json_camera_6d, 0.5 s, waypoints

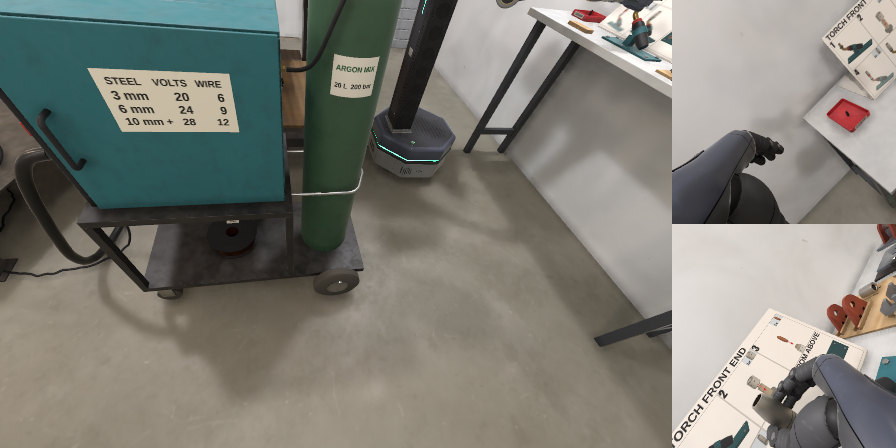R 1203 -885 1060, 78 -43 45, 61 68 -41, 21, tips 15 28 124, 24 64 126, 6 64 126, -10 43 56, -22 42 51. L 1026 -1406 1217, -12 62 78, -99 -10 -7, 96, tips 15 12 123, 21 -106 124, 4 -106 125, -13 -107 122, -28 -104 102. Base. Camera 1193, 12 -62 -78
{"right": {"position": [1.203, -0.885, 1.060], "rotation": [0.125, -0.598, -0.792, 0.608, 0.677, -0.414], "gripper": 0.021, "thumb": [0.015, 0.028, 0.124], "index": [0.024, 0.064, 0.126], "middle": [0.006, 0.064, 0.126], "ring": [-0.010, 0.043, 0.056], "little": [-0.022, 0.042, 0.051]}, "left": {"position": [1.026, -1.406, 1.217], "rotation": [-0.036, 0.779, -0.626, -0.993, -0.101, -0.069], "gripper": 0.096, "thumb": [0.015, 0.012, 0.123], "index": [0.021, -0.106, 0.124], "middle": [0.004, -0.106, 0.125], "ring": [-0.013, -0.107, 0.122], "little": [-0.028, -0.104, 0.102]}, "base": [0.000, 0.000, 0.000]}

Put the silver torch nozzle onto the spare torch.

{"right": {"position": [1.202, -0.882, 1.065], "rotation": [0.125, -0.598, -0.791, 0.608, 0.676, -0.415], "gripper": 0.007, "thumb": [0.016, 0.038, 0.122], "index": [0.023, 0.059, 0.124], "middle": [0.007, 0.059, 0.124], "ring": [-0.010, 0.043, 0.056], "little": [-0.022, 0.042, 0.051]}, "left": {"position": [1.026, -1.406, 1.218], "rotation": [-0.035, 0.779, -0.626, -0.993, -0.101, -0.069], "gripper": 0.096, "thumb": [0.015, 0.012, 0.123], "index": [0.021, -0.106, 0.124], "middle": [0.004, -0.106, 0.125], "ring": [-0.013, -0.107, 0.122], "little": [-0.028, -0.104, 0.102]}, "base": [0.000, 0.000, 0.000]}
